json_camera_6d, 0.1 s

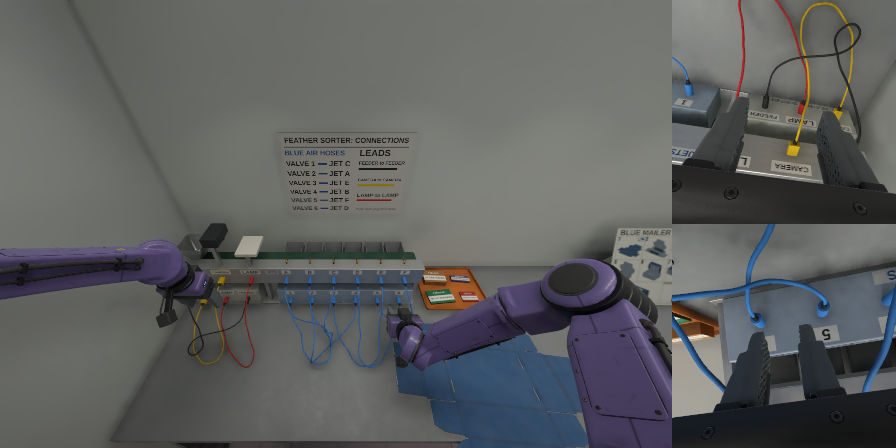R 199 292 748, 0 -4 100, -100 -1 0, 28. L -350 206 596, 0 65 76, -100 0 0, 60. Base. Head 0 38. Camera 787, 0 -79 -62
{"right": {"position": [0.199, 0.292, 0.748], "rotation": [-0.006, 0.999, 0.038, -1.000, -0.006, 0.002], "gripper": 0.028}, "left": {"position": [-0.350, 0.206, 0.596], "rotation": [0.002, 0.764, -0.646, -1.000, 0.000, -0.004], "gripper": 0.060}, "base": [0.000, 0.000, 0.000], "head": [0.000, 0.665]}

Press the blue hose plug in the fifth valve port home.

{"right": {"position": [0.196, 0.292, 0.755], "rotation": [0.001, 0.999, 0.037, -1.000, 0.001, 0.001], "gripper": 0.028}, "left": {"position": [-0.350, 0.206, 0.596], "rotation": [0.002, 0.763, -0.646, -1.000, 0.000, -0.003], "gripper": 0.060}, "base": [0.000, 0.000, 0.000], "head": [-0.001, 0.664]}
